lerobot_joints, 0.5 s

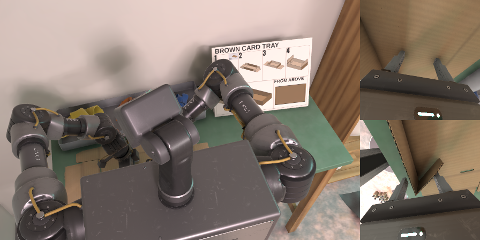R joints 82 1 -122 112 -62 -19 -69, 349 -57 47, 0 0 -100, 100 -6 0, 66. L joints 80 16 -123 94 -41 -7 70, 459 75 17, -2 -26 -97, 100 -8 0, 76. Torso joints 874. Base. Camera -244 54 1203, 59 -14 -79, -25 -97 -2
{"right_j1.pos": 81.8, "right_j2.pos": 1.4, "right_j3.pos": -121.9, "right_j4.pos": 111.5, "right_j5.pos": -62.5, "right_j6.pos": -19.0, "right_j7.pos": -68.6, "right_grip.pos": 60, "left_j1.pos": 79.6, "left_j2.pos": 15.7, "left_j3.pos": -122.6, "left_j4.pos": 93.9, "left_j5.pos": -40.7, "left_j6.pos": -7.2, "left_j7.pos": 70.2, "left_grip.pos": 69, "t1.pos": 874.3, "forward.pos": 0.0, "left.pos": 0.0, "turn_left.pos": 0.0}

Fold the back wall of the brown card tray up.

{"right_j1.pos": 82.5, "right_j2.pos": 7.8, "right_j3.pos": -124.8, "right_j4.pos": 117.6, "right_j5.pos": -60.5, "right_j6.pos": -22.5, "right_j7.pos": -70.3, "right_grip.pos": 75, "left_j1.pos": 78.8, "left_j2.pos": 15.5, "left_j3.pos": -122.9, "left_j4.pos": 92.5, "left_j5.pos": -40.1, "left_j6.pos": -7.2, "left_j7.pos": 69.5, "left_grip.pos": 69, "t1.pos": 873.9, "forward.pos": 0.2, "left.pos": 0.0, "turn_left.pos": 0.0}
